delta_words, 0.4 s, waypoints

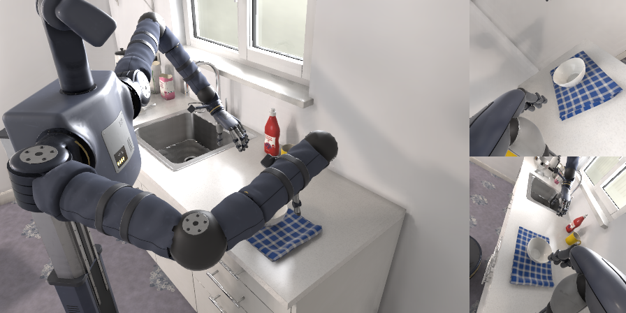R 120 566 729, 0 100 0, -24 0 97, 96, tips 15 -13 123, 21 105 125, 4 106 126, -13 107 122, -28 104 102. L -38 701 1230, 11 99 -10, -73 15 67, 96, tips 15 12 123, 21 -106 124, 4 -106 126, -13 -107 122, -28 -104 102. Camera 1789, -1 52 85, 100 3 0

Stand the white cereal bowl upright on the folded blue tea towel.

R right 1 down 1 tipaway 0t499500501i500501500m500499500l500500500 L left 7 up 8 away 2 tipaway 0t500500500i500500500m500500500r500500500l500500500
